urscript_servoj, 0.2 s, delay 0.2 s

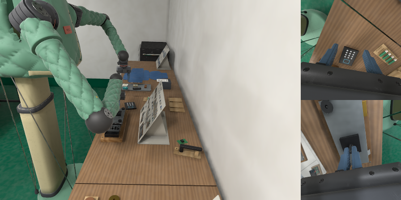R joints 40 26 -90 122 -140 94 3, 394 56 97, 0 1 -100, -100 0 0, 7. L joints 69 82 -112 136 -126 64 -6, 402 396 180, 0 0 -100, 94 34 0, 64. Torso joints 933. Base. Camera 603 -1183 745, 1 91 -42, 100 0 3
servoj([0.6969, 0.4599, -1.5642, 2.1248, -2.4426, 1.6352, 0.0527]) # right
rq_move(239) # right
servoj([1.1974, 1.4254, -1.9508, 2.3727, -2.2032, 1.1154, -0.1124]) # left
rq_move(107) # left
set_torso([0.933])
set_base([0.000, 0.000, 0.0000])

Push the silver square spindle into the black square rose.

servoj([0.6852, 0.4593, -1.5758, 2.0978, -2.4609, 1.6087, 0.0435]) # right
rq_move(255) # right
